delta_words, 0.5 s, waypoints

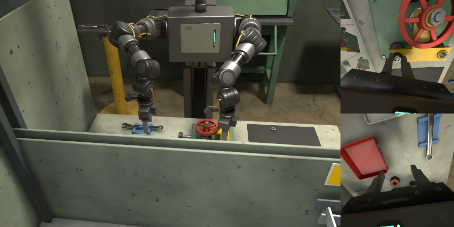R -139 870 1076, 0 100 0, 14 0 99, 72. L 209 902 1017, 0 100 0, 40 0 92, 22. Camera 1019, -2 60 80, 100 4 0

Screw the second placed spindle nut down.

R right 1 tipaway 0 L up 1 cw 4 open 9
